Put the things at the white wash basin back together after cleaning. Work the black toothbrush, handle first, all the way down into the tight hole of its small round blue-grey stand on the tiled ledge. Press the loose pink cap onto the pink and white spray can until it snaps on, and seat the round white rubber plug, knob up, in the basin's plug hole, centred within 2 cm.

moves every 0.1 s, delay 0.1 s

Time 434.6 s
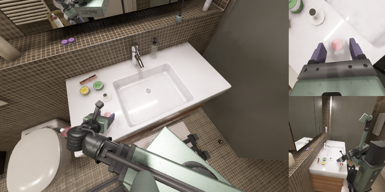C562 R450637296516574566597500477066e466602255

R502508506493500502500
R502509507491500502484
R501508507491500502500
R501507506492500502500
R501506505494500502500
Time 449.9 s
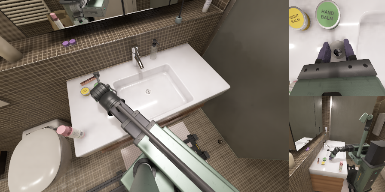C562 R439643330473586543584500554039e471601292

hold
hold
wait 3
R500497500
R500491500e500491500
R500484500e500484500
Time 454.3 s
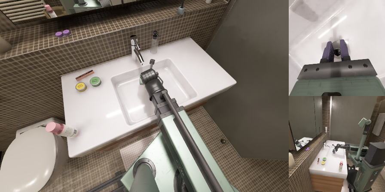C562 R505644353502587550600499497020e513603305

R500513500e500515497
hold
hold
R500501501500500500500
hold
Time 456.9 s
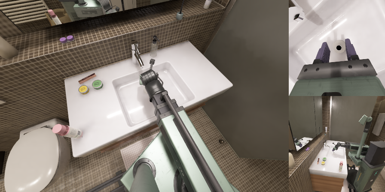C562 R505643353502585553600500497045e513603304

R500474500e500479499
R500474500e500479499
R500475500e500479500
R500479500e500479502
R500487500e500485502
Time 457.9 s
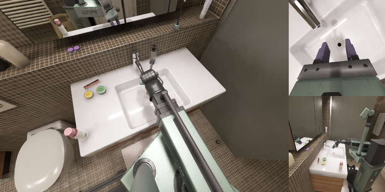C562 R505643353502586551600500497045e513601305

hold
hold
hold
hold
hold
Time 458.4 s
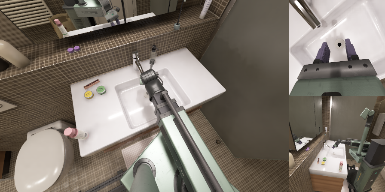C562 R505643353502586551600500497045e513601305

done
